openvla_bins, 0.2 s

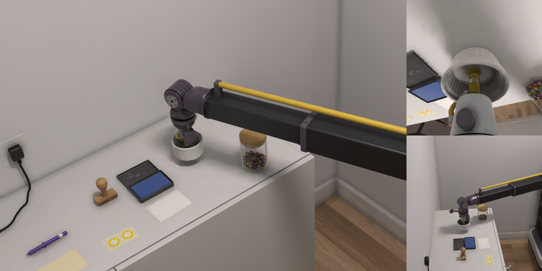R -43 42 1791, 11 79 60, 92 -31 24, 0. Camera 1146, -11 -79 -60

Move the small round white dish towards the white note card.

129 129 127 128 128 128 0
